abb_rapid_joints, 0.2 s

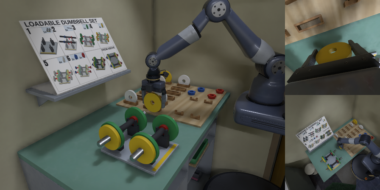R joints -30 54 69 1 57 120, 513 270 99, 0 0 -100, -100 1 0, 103. Torso joints 550. Base. Camera 25 1067 517, 53 -76 -37, -83 -56 -3
MoveAbsJ [-29.8,54.4,69.2,0.6,57.0,120.2], vmax, fine, tool0;
g_MoveTo 102.7;
Set_torso [550.5];
Set_base [0.0,0.0,0.0];

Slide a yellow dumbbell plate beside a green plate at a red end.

MoveAbsJ [-32.3,56.6,66.8,0.8,56.9,122.6], vmax, fine, tool0;
g_MoveTo 93.0;
Set_base [0.0,-0.1,0.0];
